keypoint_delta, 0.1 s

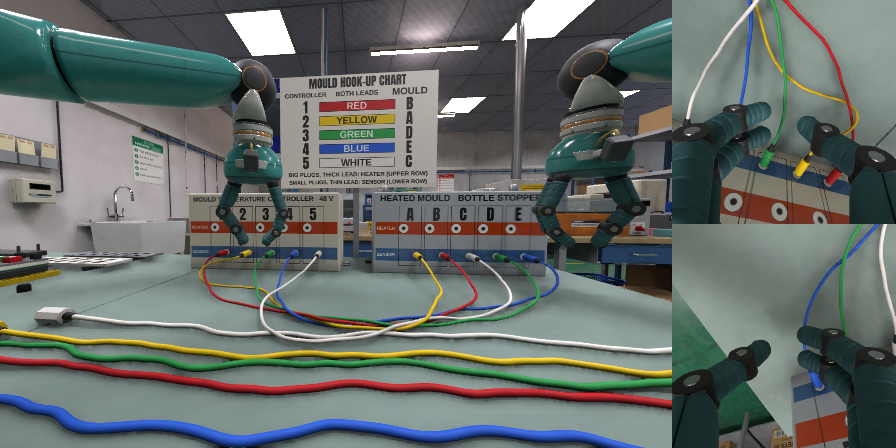R 371 35 338, 4 100 5, -90 1 44, 22, tips 0 -20 146, 12 19 147, -12 19 147. L -138 39 382, -3 99 10, -97 -1 -25, 21, tips 0 20 145, 12 -19 146, -12 -19 147. Base. Camera 127, 0 5 100, 100 0 0

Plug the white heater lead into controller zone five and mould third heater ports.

R502498485503501491501501505t500499500i500500500m500500500 L475498487495501491500500505t500501500i500499500m500499500 B500500500
